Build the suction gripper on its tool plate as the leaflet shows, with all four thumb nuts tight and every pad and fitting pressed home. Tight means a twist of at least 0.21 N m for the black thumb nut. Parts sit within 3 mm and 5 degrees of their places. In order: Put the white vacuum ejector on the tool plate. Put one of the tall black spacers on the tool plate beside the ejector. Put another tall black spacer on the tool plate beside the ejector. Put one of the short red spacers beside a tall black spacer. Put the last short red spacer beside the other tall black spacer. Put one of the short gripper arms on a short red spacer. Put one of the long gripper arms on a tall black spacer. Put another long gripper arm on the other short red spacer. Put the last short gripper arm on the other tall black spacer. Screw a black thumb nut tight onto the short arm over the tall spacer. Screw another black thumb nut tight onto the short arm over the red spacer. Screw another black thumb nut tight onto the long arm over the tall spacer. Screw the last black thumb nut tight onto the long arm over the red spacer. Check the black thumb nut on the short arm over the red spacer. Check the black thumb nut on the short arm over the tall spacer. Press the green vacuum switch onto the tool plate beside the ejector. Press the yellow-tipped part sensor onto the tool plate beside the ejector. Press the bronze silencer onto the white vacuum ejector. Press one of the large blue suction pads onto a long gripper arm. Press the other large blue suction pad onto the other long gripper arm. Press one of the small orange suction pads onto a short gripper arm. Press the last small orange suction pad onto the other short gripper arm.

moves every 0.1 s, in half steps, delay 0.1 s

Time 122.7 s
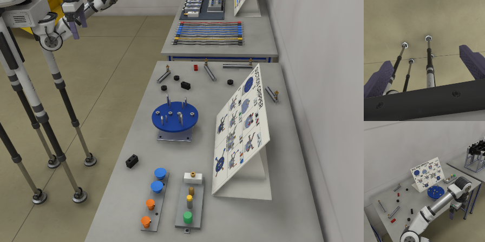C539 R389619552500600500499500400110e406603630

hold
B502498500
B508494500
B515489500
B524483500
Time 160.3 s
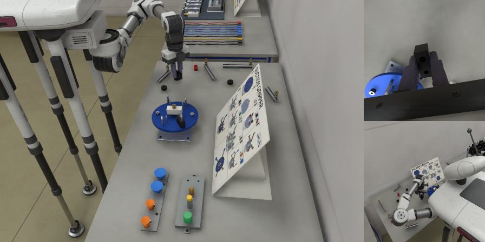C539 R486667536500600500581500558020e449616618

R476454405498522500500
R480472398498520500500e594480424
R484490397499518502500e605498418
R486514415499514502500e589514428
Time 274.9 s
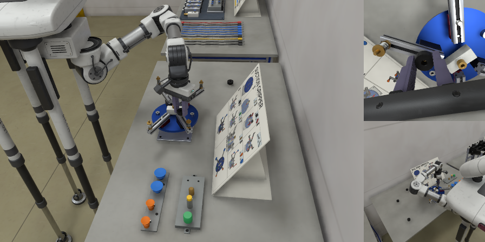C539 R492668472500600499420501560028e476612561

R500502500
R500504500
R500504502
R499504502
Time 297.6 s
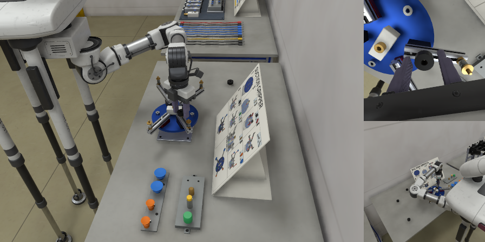C539 R492669472500600501576501435042e481627560

R498500500500436500500
R498500500500434500500
R500500500500434500500
R500500500500436500500
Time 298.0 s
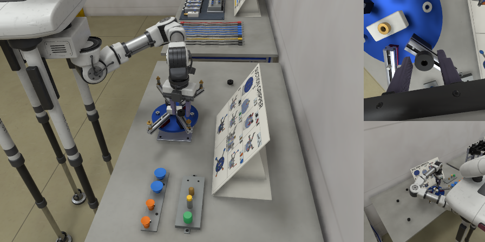C539 R492670472500600501597501476042e480623560

R500500500500436498500
R500500500500436498500
R500500500500436500500
R500500500500436500500
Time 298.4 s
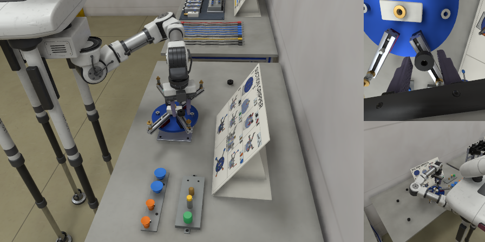C539 R492670472500600501596500528042e478618561

R500500500500450500500
R500500500500474500500
hold
hold
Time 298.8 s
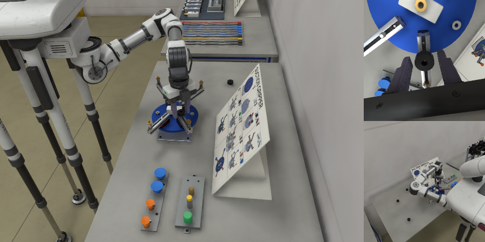C539 R492670472499600501584500554042e477615561

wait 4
R500500500500500500493
hold
hold
R500500500500500500504
hold
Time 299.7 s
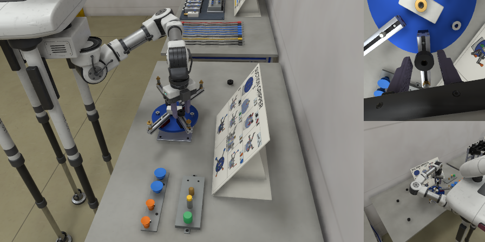C539 R492670472499600501584500554042e477615561

R500500500500500500493
hold
hold
R500500500500500500493
